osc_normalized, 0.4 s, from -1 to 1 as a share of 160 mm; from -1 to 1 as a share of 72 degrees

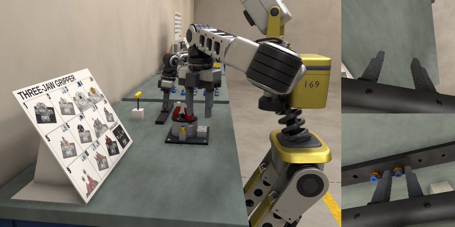R 462 -305 909, 14 0 -99, 1 100 0, 26. L 280 264 1029, 0 0 -100, -86 51 0, 50. Base. Camera 242 1135 1257, 13 -96 -26, -99 -13 0

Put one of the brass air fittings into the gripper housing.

[0.000, -0.002, -0.064, 0.000, 0.000, 0.000, 0.53, 0.000, 0.000, 0.000, 0.000, 0.000, 0.000, 0.08, 0.000, 0.000, 0.000]
